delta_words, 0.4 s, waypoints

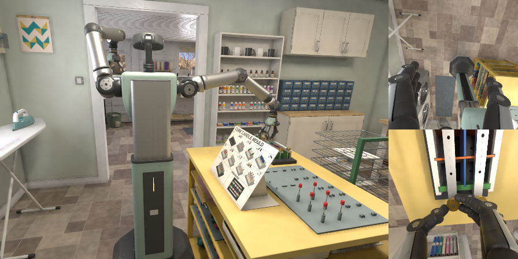R 569 484 1625, -3 100 -1, -97 -3 -23, 17, tips 0 -18 144, 23 11 144, 0 17 147, -23 88 140. L -590 72 1771, 0 100 0, 97 0 24, 126, tips 0 76 145, 23 -74 147, 0 -74 147, -23 -74 147. Base. Camera 1432, 1 26 96, 100 -3 0

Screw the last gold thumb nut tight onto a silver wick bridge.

R right 7 near 2 tipnear 1 cw 53 tipright 1 close 15t500508497i500498499m500490497r500495503 L right 0 B500500500
